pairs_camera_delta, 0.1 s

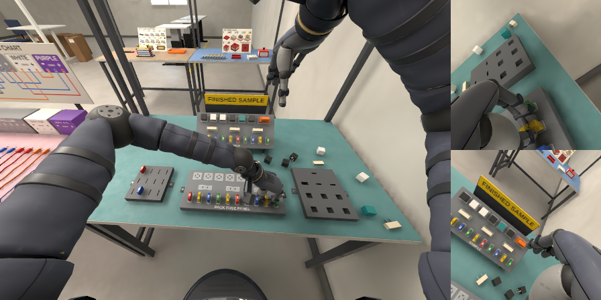R 124 -147 366, 0 71 71, 0 -71 71, 96, tips 15 -12 123, 21 106 124, 4 106 125, -13 107 122, -28 104 102. L 149 178 540, 2 71 71, -100 -1 4, 3, tips 14 -37 124, 23 -55 125, 8 -55 125, -10 -43 56, -22 -42 51. Base. Head 0 45. Camera 554, 0 -71 -71

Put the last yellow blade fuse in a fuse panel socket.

R: position x=+0 y=-1 z=+1 rotation rx=-0.1 ry=+0.0 rz=+0.0 thumb thumb_x=+0 thumb_y=+0 thumb_z=+0 | L: position x=+0 y=+1 z=+1 rotation rx=-0.2 ry=-0.3 rz=+0.4 grip=-3 thumb thumb_x=+4 thumb_y=-30 thumb_z=-14 index index_x=-3 index_y=+13 index_z=-6 middle middle_x=-3 middle_y=+13 middle_z=-7 ring ring_x=+0 ring_y=+1 ring_z=+0 little little_x=+0 little_y=+0 little_z=+0 | base forward=+0 left=+0 turn_left=+0.0
